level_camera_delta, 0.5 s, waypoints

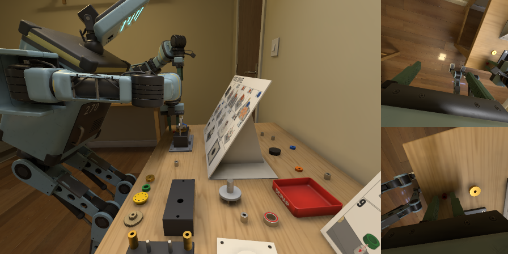R -95 274 848, 0 100 0, 100 0 -6, 28. L -63 49 1125, 0 100 0, -5 0 -100, 110. Base. Camera 297, -1 30 95, 100 5 0

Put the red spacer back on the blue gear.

R500509500 L500500500 B500500500
